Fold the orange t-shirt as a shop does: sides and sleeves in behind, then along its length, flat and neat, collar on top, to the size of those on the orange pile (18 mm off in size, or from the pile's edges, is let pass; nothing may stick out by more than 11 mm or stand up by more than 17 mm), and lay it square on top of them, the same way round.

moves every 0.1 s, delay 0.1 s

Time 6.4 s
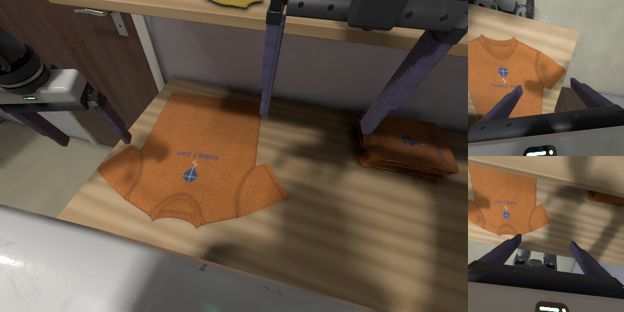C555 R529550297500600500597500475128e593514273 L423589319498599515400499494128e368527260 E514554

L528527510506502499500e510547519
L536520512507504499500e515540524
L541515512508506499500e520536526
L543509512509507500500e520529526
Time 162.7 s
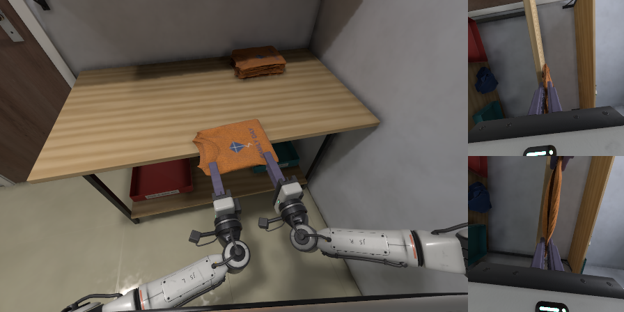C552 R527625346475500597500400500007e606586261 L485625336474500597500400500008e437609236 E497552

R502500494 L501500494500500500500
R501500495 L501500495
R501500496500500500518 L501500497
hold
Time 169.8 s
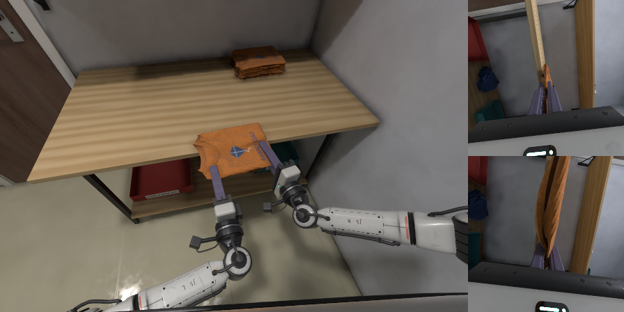C552 R524625358463500593500400500008e604583267 L486626333475500597500400500008e437610235 E497552

hold
hold
hold
L500500500500500501520
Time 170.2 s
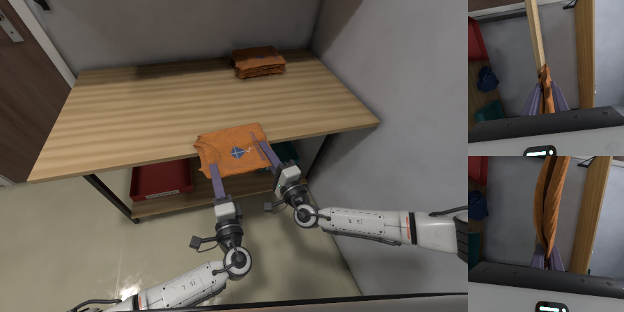C552 R524625357462500593500400500008e604582267 L485626333475500597500400500025e437610235 E497552

L500502500
L500504500500500500520
L501505500
L501506500500500500520
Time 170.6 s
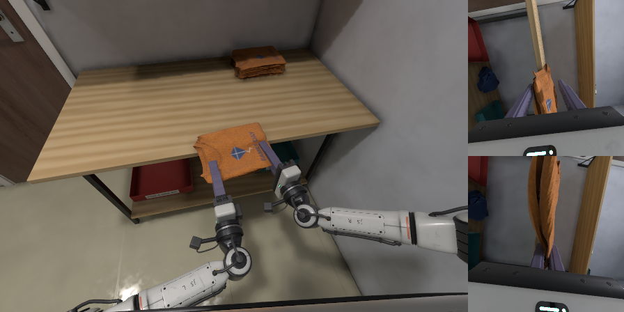C552 R524625357462500593500400500008e604582267 L485627333475500597500400500065e437610235 E497552

L500507500
L500508500500500500520
L500508500
L500508500500500500523
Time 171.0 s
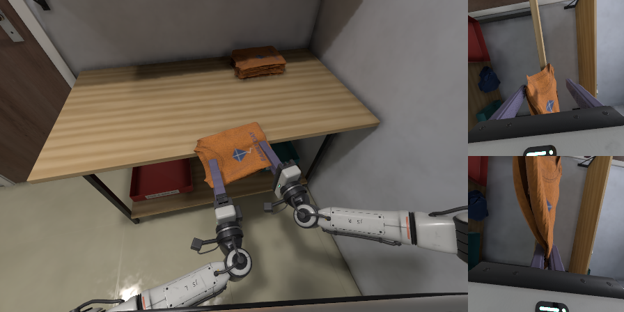C552 R524625357462500593500400500008e604582267 L486630333474500597500400500105e438610235 E497552

L500508500
L500507500
L500506500
L500504500
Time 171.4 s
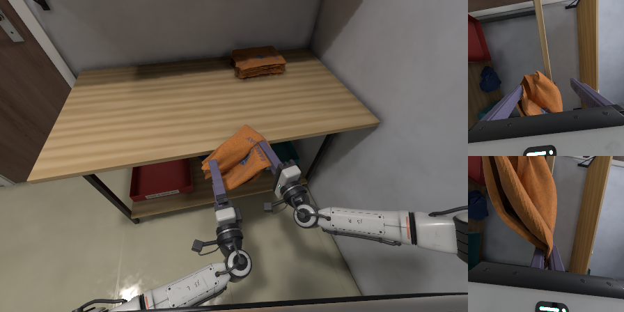C552 R524626357462500593500400500008e604582267 L485633333474500597500400500128e439610235 E497552

L500502500
hold
hold
hold
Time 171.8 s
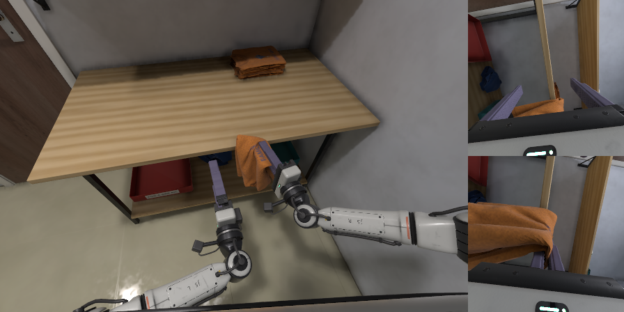C552 R524626357462500593500400500008e604582267 L486634333474500597500400500128e439610235 E497552

hold
hold
hold
hold
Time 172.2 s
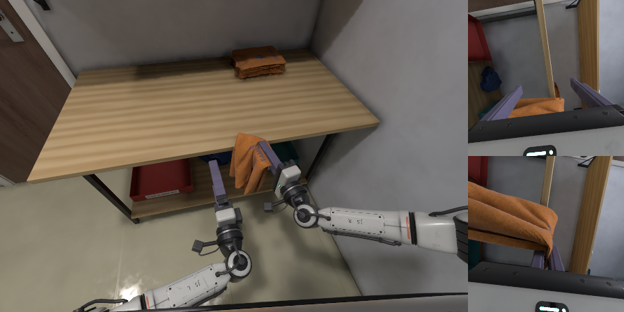C552 R524626357462500593500400500008e604582267 L486634333474500597500400500128e440610235 E497552

hold
hold
hold
hold
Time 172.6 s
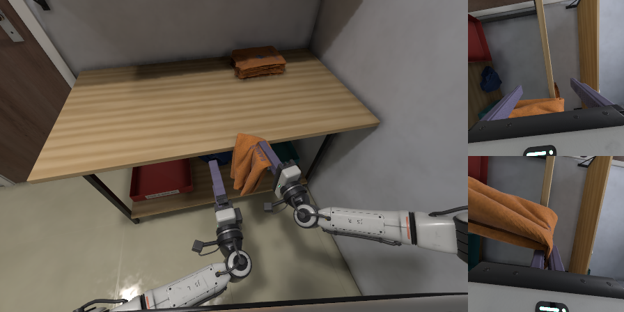C552 R524626357462500593500400500008e604582267 L486634333474500597500400500128e439610235 E497552

hold
hold
hold
hold
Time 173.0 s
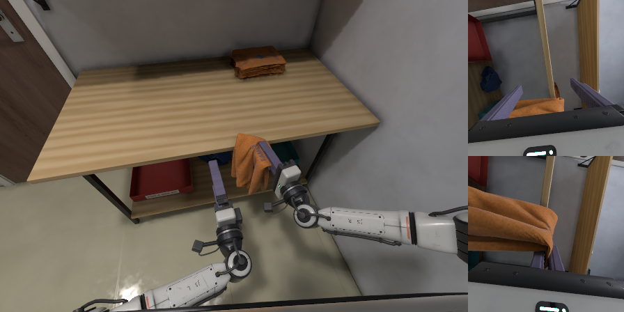C552 R524625357462500593500400500008e604582267 L485634333474500597500400500128e439610235 E497552

hold
hold
hold
hold
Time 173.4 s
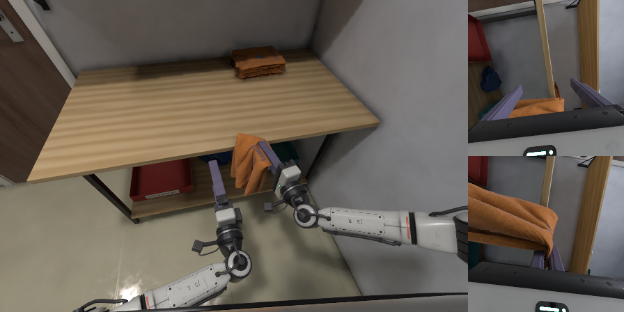C552 R524626357462500593500400500008e604582267 L485634333474500597500400500128e439610235 E497552

hold
hold
hold
hold
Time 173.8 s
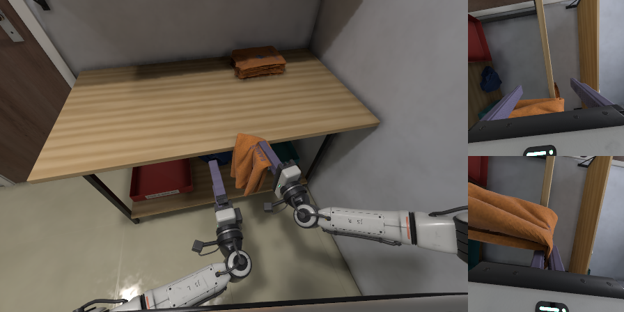C552 R524626357462500593500400500008e604582267 L485634333474500597500400500128e439610235 E497552

hold
hold
hold
hold
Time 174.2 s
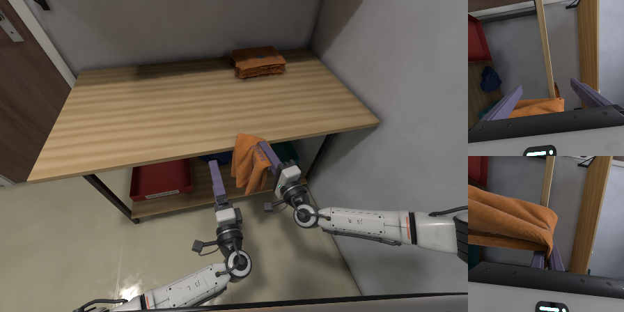C552 R524626357462500593500400500008e604582267 L485634333474500597500400500128e439610235 E497552

hold
hold
hold
R498499499 L497501497
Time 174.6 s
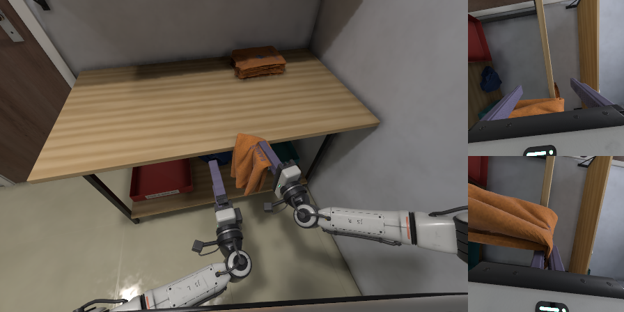C552 R524626357462500593500400500008e604582267 L486634333474500597500400500128e439610235 E497552

R496499497500501500500 L493501493
R494499495 L490501491e486500496
R493499494500501500500 L488501490e484499496
R493498494500502500500 L486501490500500500500
